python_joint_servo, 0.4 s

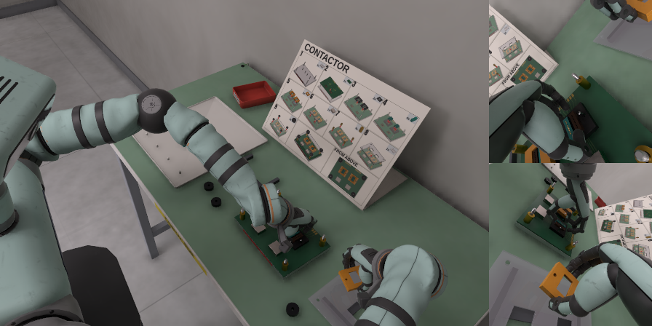R joints 73 60 -50 67 137 -89 -32, 606 -268 931, 0 0 -100, 25 97 0, 39, tips 13 13 104, 18 64 105, 4 65 105. L joints 115 11 -106 68 94 -71 115, 580 -108 890, 0 0 -100, -100 -6 0, 22, tips 14 -16 90, 14 -63 92, 5 -37 62. Torso joints 201. Base. Camera 211 -488 1647, 36 61 -70, 86 -51 0
right.servo_j([1.276, 1.053, -0.868, 1.167, 2.395, -1.553, -0.564])
right.gripper.move(0.039)
right.move_thumb(0.013, 0.013, 0.104)
right.move_index(0.018, 0.064, 0.105)
right.move_middle(0.004, 0.065, 0.105)
left.servo_j([2.010, 0.199, -1.846, 1.190, 1.645, -1.244, 2.004])
left.gripper.move(0.022)
left.move_thumb(0.014, -0.016, 0.090)
left.move_index(0.014, -0.063, 0.092)
left.move_middle(0.005, -0.037, 0.062)
torso.move(0.201)
base.move(0.000, 0.000, 0.000)

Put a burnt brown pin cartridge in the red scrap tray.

right.gripper.move(0.024)
right.move_thumb(0.014, 0.035, 0.100)
right.move_index(0.017, 0.051, 0.103)
right.move_middle(0.003, 0.058, 0.103)
left.servo_j([2.005, 0.193, -1.847, 1.184, 1.641, -1.242, 2.004])
left.move_index(0.014, -0.063, 0.091)
